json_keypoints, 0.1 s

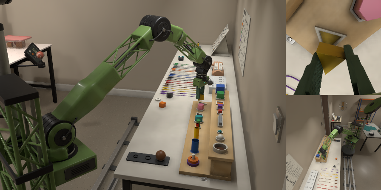R 1025 8 66, 0 0 -100, -99 -15 0, 35. Base. Camera -374 -1151 826, 58 72 -38, 78 -63 0
{"arm": {"points": [1025.6, 7.6, 185.5, 1052.3, 12.2, 65.5, 998.4, 3.8, 65.6]}, "base": [0.0, 0.0, 0.000]}

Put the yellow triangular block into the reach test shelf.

{"arm": {"points": [1026.6, -2.3, 176.5, 1049.7, 1.4, 56.5, 1003.0, -5.2, 56.6]}, "base": [0.1, -0.1, 0.000]}
